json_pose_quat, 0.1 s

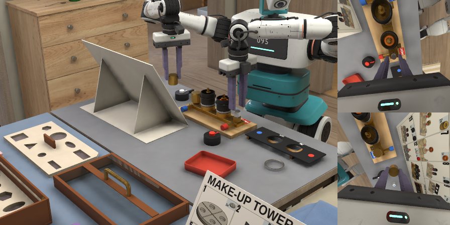R 439 -213 132, 0 1 -100, 77 -63 0, 35. L 461 76 91, 0 0 -100, -95 31 0, 34. Base. Camera 1863 887 791, -72 -57 -41, -61 79 -3
{"right": {"position": [0.439, -0.213, 0.132], "rotation": [0.002, -0.904, -0.428, -0.002], "gripper": 0.035}, "left": {"position": [0.461, 0.076, 0.091], "rotation": [0.001, -0.588, 0.809, 0.000], "gripper": 0.034}, "base": [0.000, 0.000, 0.000]}

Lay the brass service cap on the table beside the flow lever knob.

{"right": {"position": [0.438, -0.245, 0.098], "rotation": [0.000, -0.904, -0.428, 0.001], "gripper": 0.030}}
